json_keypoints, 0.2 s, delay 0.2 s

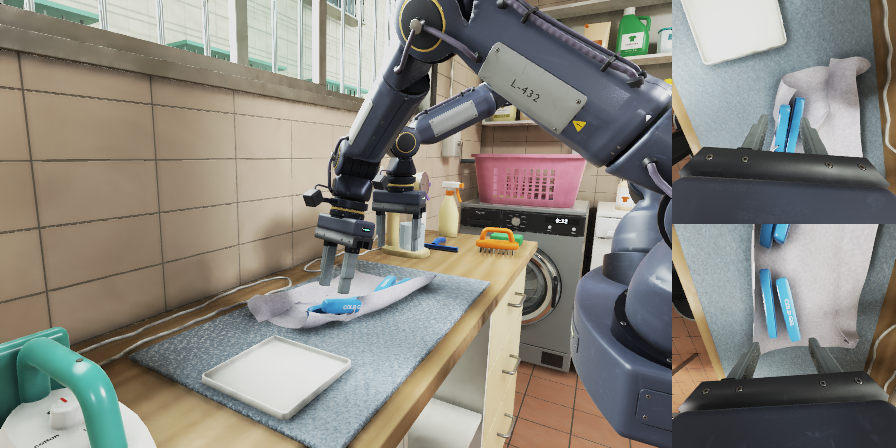R 531 -143 107, 0 -1 -100, 100 0 0, 70. L 554 93 75, 8 20 -98, 93 -36 0, 45. Base. Camera 187 697 305, 51 -84 -17, -86 -52 1
{"right": {"points": [530.9, -142.0, 226.7, 486.6, -143.1, 106.5, 576.2, -142.9, 106.8]}, "left": {"points": [544.8, 68.5, 191.6, 584.5, 81.4, 74.5, 523.8, 104.6, 74.5]}, "base": [0.0, 0.0, 0.000]}

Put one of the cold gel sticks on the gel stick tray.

{"right": {"points": [524.7, -144.7, 223.5, 480.3, -145.7, 103.4, 569.9, -145.5, 103.7]}, "left": {"points": [545.0, 73.3, 165.8, 585.9, 87.0, 49.2, 525.5, 110.9, 48.9]}, "base": [-0.1, 0.0, 0.000]}
